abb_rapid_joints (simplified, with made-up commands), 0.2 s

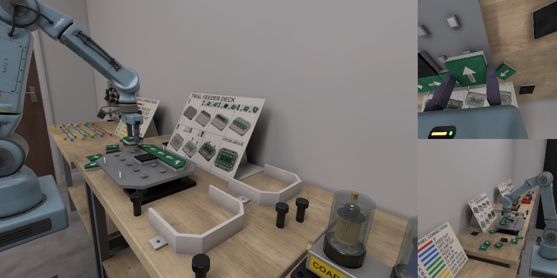R joints 7 9 -5 123 -14 57 -25, 418 -69 115, -1 0 -100, 2 100 0, 54. Torso joints 429. Base. Camera 115 -850 315, 64 72 -26, 75 -66 2
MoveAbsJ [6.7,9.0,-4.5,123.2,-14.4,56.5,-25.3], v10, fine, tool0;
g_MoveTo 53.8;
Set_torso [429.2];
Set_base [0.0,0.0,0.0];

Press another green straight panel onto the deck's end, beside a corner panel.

MoveAbsJ [7.9,9.0,-5.1,125.3,-13.5,54.3,-27.1], v100, fine, tool0;
g_MoveTo 44.7;
Set_base [-0.1,0.0,0.0];
